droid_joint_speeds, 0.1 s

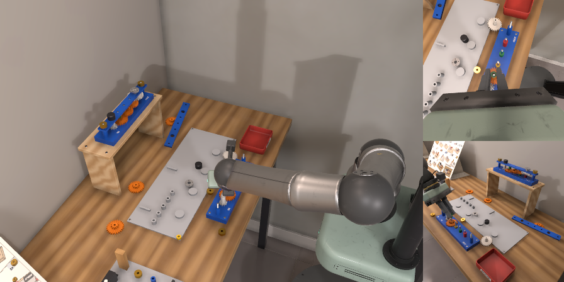R joints -90 58 -75 126 31 39 68, 430 100 69, 23 -54 -81, -92 -39 0, 13. Torso joints 494. Camera 122 903 1025, 30 -67 -67, -92 -39 -2

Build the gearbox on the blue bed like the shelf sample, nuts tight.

[-0.02, -0.07, 0.05, 0.08, -0.01, -0.18, -0.12, 1.00, 0.000]
